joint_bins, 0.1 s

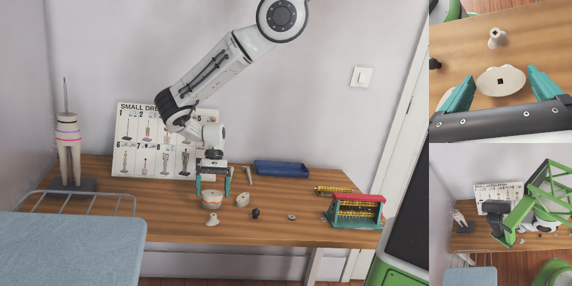R joints -21 46 116 75 -62 -93 -22, 536 -124 52, -36 44 -82, 78 63 0, 94. Torso joints 571. Base. Camera -2 776 683, 48 -79 -38, -82 -56 10

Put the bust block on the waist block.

128 128 128 128 128 128 128 145 128 128 128 128
